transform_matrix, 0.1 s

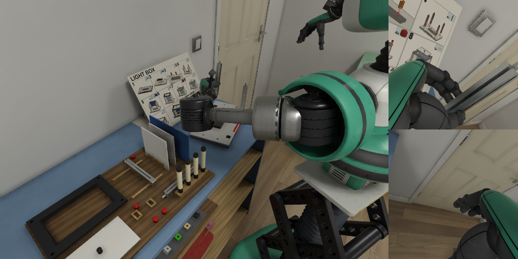R 446 -305 1252, 0 0 -100, 100 0 0, 96, tips 15 -12 123, 21 106 124, 4 106 125, -13 107 122, -28 104 102. L 663 41 1054, 32 -92 -23, -94 -33 1, 15, tips 15 -32 124, 24 -61 125, 6 -61 125, -10 -43 56, -22 -42 51. Base. Camera -211 638 1554, 70 -38 -60, -48 -88 -1
right matrix: -0.001 1.000 -0.003 0.446 1.000 0.001 -0.001 -0.305 -0.001 -0.003 -1.000 1.252; gripper: 0.096; thumb: 0.015 -0.012 0.123; index: 0.021 0.106 0.124; middle: 0.004 0.106 0.125; ring: -0.013 0.107 0.122; little: -0.028 0.104 0.102
left matrix: 0.087 -0.943 0.321 0.663 -0.208 -0.332 -0.920 0.041 0.974 0.013 -0.225 1.054; gripper: 0.015; thumb: 0.015 -0.032 0.124; index: 0.024 -0.061 0.125; middle: 0.006 -0.061 0.125; ring: -0.010 -0.043 0.056; little: -0.022 -0.042 0.051
base: 0.000 0.000 0.000

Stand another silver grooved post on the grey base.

right matrix: -0.001 1.000 -0.003 0.446 1.000 0.001 0.000 -0.305 0.000 -0.003 -1.000 1.251
left matrix: 0.069 -0.928 0.366 0.669 -0.164 -0.373 -0.913 0.037 0.984 0.003 -0.178 1.048; gripper: 0.000; thumb: 0.017 -0.055 0.116; index: 0.022 -0.049 0.121; middle: 0.006 -0.052 0.120; little: -0.021 -0.042 0.051
